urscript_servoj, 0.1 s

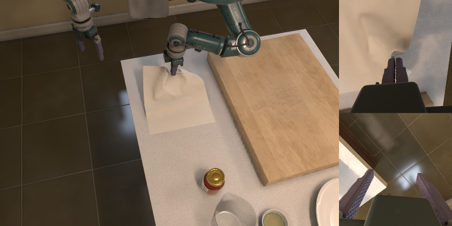R joints 78 41 -91 114 -102 86 -106, 300 -130 152, 0 1 -100, 0 -100 -1, 80. L joints 25 54 -53 137 61 -97 23, 179 161 103, -11 -10 -99, -71 -69 15, 2. Torso joints 732. Camera 836 514 1029, -45 -25 -86, -52 86 2
servoj([1.3686, 0.7128, -1.5882, 1.9934, -1.7725, 1.4925, -1.8523]) # right
rq_move(0) # right
servoj([0.4447, 0.9446, -0.9235, 2.3990, 1.0601, -1.6886, 0.4059]) # left
rq_move(249) # left
set_torso([0.732])

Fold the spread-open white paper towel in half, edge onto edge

servoj([1.3688, 0.7118, -1.5884, 1.9928, -1.7721, 1.4933, -1.8521]) # right
servoj([0.5159, 1.0381, -0.7977, 2.2426, 1.3255, -1.6552, 0.2010]) # left
rq_move(255) # left
